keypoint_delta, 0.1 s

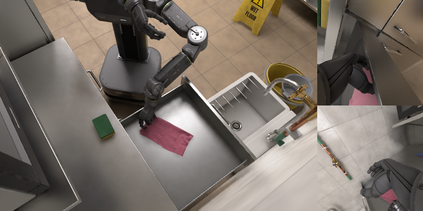R 15 642 600, 89 42 -17, -19 0 -98, 44, tips 12 11 105, 20 68 106, 5 67 106, -8 34 56, -18 33 50. L -46 1126 449, 26 93 -24, 69 -1 72, 55, tips 12 -8 104, 20 -78 105, 6 -72 105, -8 -34 55, -18 -33 50. Camera 1141, 0 90 43, 100 0 0

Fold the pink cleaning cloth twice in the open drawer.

R500500500t500500500i500500500r500500500l500500500 L502503503509498508495500493t500505500i500494499m500496500l500500500
